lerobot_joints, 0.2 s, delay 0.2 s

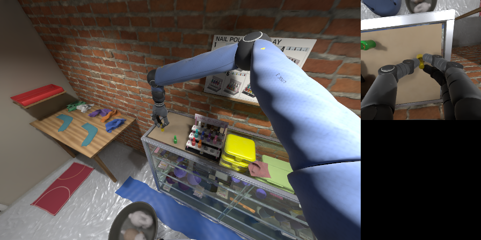R joints 105 6 -114 89 -66 13 118, 785 136 1176, 3 4 -100, 57 82 5, 6, tips 0 -14 177, 15 13 178, -15 15 178. Torso joints 944. Base. Head 0 40. Camera 144 -3 1769, 76 0 -65, 0 -100 0
{"j1.pos": 104.7, "j2.pos": 5.8, "j3.pos": -113.7, "j4.pos": 88.7, "j5.pos": -65.5, "j6.pos": 13.1, "j7.pos": 118.2, "grip.pos": 4, "thumb_x.pos": 0.0, "thumb_y.pos": -14.4, "thumb_z.pos": 176.6, "index_x.pos": 15.2, "index_y.pos": 13.3, "index_z.pos": 177.6, "middle_x.pos": -15.2, "middle_y.pos": 15.4, "middle_z.pos": 178.2, "t1.pos": 944.0, "forward.pos": 0.0, "left.pos": 0.0, "turn_left.pos": 0.0, "pan.pos": 0.0, "tilt.pos": 40.2}

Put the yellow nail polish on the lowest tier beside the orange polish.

{"j1.pos": 108.9, "j2.pos": 8.1, "j3.pos": -111.5, "j4.pos": 93.1, "j5.pos": -67.7, "j6.pos": 15.6, "j7.pos": 120.0, "grip.pos": 0, "thumb_x.pos": 0.0, "thumb_y.pos": -11.9, "thumb_z.pos": 175.5, "index_x.pos": 15.2, "index_y.pos": 13.0, "index_z.pos": 177.3, "middle_x.pos": -15.2, "middle_y.pos": 11.5, "middle_z.pos": 177.2, "t1.pos": 943.4, "forward.pos": 0.0, "left.pos": 0.0, "turn_left.pos": 0.0, "pan.pos": 0.1, "tilt.pos": 40.1}
